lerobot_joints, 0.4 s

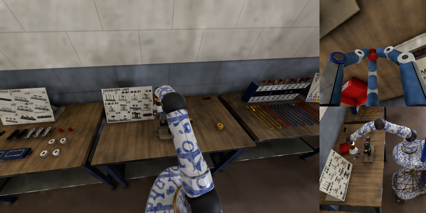R joints -15 49 -8 74 7 57 -27, 620 104 946, 0 0 -100, 84 54 0, 16, tips 0 -16 146, 14 8 146, -14 7 146. Torso joints 591. Base. Camera 23 144 1621, 73 -6 -68, -8 -100 0
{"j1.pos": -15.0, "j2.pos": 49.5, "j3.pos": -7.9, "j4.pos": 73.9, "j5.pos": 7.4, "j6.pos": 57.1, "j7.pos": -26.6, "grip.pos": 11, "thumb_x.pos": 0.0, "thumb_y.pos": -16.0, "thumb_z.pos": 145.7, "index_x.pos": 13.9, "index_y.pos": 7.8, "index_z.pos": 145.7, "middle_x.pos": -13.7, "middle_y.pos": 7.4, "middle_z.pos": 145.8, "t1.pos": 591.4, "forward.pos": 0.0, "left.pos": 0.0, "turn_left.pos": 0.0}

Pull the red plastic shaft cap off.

{"j1.pos": -14.6, "j2.pos": 54.6, "j3.pos": -7.1, "j4.pos": 74.9, "j5.pos": 7.8, "j6.pos": 50.8, "j7.pos": -26.9, "grip.pos": 0, "thumb_x.pos": 0.0, "thumb_y.pos": -10.4, "thumb_z.pos": 143.3, "index_x.pos": 7.2, "index_y.pos": 3.2, "index_z.pos": 142.3, "middle_x.pos": -7.9, "middle_y.pos": 3.8, "middle_z.pos": 143.0, "t1.pos": 591.4, "forward.pos": 0.2, "left.pos": 0.1, "turn_left.pos": 0.0}
